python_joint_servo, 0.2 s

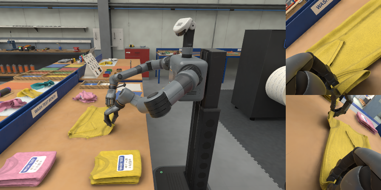R joints 42 69 -52 103 101 -52 -44, 551 -209 34, 0 1 -100, 28 96 1, 0, tips 18 46 120, 25 60 124, 6 58 124, -13 54 121. L joints 57 61 -82 125 29 -68 86, 518 90 51, -4 0 -100, -100 8 4, 0, tips 17 -46 120, 25 -60 125, 6 -57 124, -13 -53 121. Torso joints 649. Base. Camera 375 1086 606, -5 -94 -35, -100 5 1
right.servo_j([0.730, 1.201, -0.912, 1.792, 1.758, -0.908, -0.764])
right.gripper.move(0.000)
right.move_thumb(0.018, 0.046, 0.120)
right.move_index(0.025, 0.060, 0.124)
right.move_middle(0.006, 0.058, 0.124)
right.move_ring(-0.013, 0.054, 0.121)
left.servo_j([0.996, 1.069, -1.428, 2.181, 0.510, -1.180, 1.506])
left.gripper.move(0.000)
left.move_thumb(0.017, -0.046, 0.120)
left.move_index(0.025, -0.060, 0.125)
left.move_middle(0.006, -0.057, 0.124)
left.move_ring(-0.013, -0.053, 0.121)
torso.move(0.649)
base.move(0.000, 0.000, 0.000)

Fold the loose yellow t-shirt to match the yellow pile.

right.servo_j([0.741, 1.208, -0.901, 1.794, 1.770, -0.927, -0.758])
right.move_thumb(0.021, 0.066, 0.109)
right.move_index(0.024, 0.042, 0.117)
right.move_middle(0.006, 0.050, 0.120)
left.servo_j([1.039, 1.066, -1.394, 2.166, 0.606, -1.196, 1.460])
left.move_thumb(0.021, -0.067, 0.109)
left.move_index(0.023, -0.040, 0.117)
left.move_middle(0.006, -0.049, 0.120)
